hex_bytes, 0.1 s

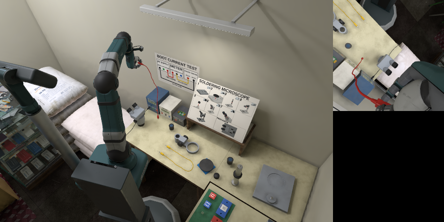R -240 756 1151, 40 61 69, -49 78 -40, 1, tips 15 35 125, 16 57 126, 7 45 62. Base. Camera 2156, -7 72 69, 100 9 0

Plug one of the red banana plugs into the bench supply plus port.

7FD7FA806800800800FFE800800800800800800800800800800800800
